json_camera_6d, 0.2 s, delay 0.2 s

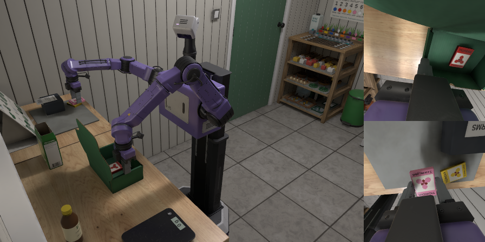R -636 -131 1770, -1 85 52, -68 -39 62, 54. L -230 206 1228, 0 86 52, -63 -40 66, 0. Base. Camera 904, 1 -85 -52
{"right": {"position": [-0.636, -0.131, 1.770], "rotation": [-0.733, 0.350, -0.584, -0.680, -0.390, 0.620], "gripper": 0.054}, "left": {"position": [-0.230, 0.206, 1.228], "rotation": [-0.777, 0.322, -0.541, -0.629, -0.404, 0.664], "gripper": 0.000}, "base": [0.000, 0.000, 0.000]}

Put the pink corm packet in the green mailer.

{"right": {"position": [-0.594, -0.145, 1.678], "rotation": [-0.740, 0.349, -0.575, -0.673, -0.397, 0.624], "gripper": 0.047}, "left": {"position": [-0.231, 0.216, 1.233], "rotation": [-0.777, 0.327, -0.538, -0.629, -0.405, 0.663], "gripper": 0.000}, "base": [0.000, 0.000, 0.000]}
